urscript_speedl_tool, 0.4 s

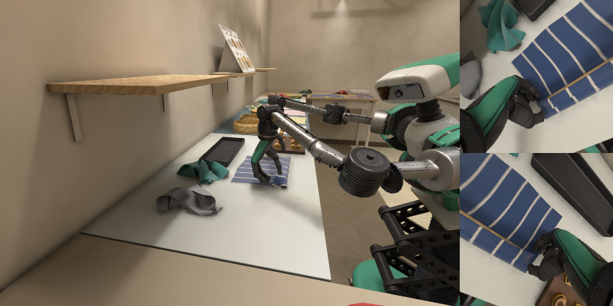R 217 366 1066, 54 83 -14, -80 56 21, 32, tips 15 24 124, 21 70 125, 4 70 125, -12 71 121, -28 72 109. L 152 364 818, 54 83 -14, 80 -56 -21, 32, tips 15 -23 124, 21 -70 125, 4 -70 125, -12 -71 122, -27 -72 109. Base. Camera 406, 0 33 94, 100 0 0

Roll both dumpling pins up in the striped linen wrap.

speedl(in_tool([0.000, 0.028, -0.066, -0.45, 0.00, 0.00]), a=5) # right
rq_move(170) # right
set_thumb([0.000, 0.000, 0.000]) # right
set_index([0.000, 0.000, 0.000]) # right
set_middle([0.000, 0.000, 0.000]) # right
set_ring([0.000, 0.000, 0.000]) # right
set_little([0.000, 0.000, 0.000]) # right
speedl(in_tool([0.004, -0.029, -0.067, 0.45, -0.01, -0.01]), a=5) # left
rq_move(170) # left
set_thumb([0.000, 0.000, 0.000]) # left
set_index([0.000, 0.000, 0.000]) # left
set_middle([0.000, 0.000, 0.000]) # left
set_ring([0.000, 0.000, 0.000]) # left
set_little([0.000, 0.000, 0.000]) # left
set_base([0.000, 0.000, 0.000])
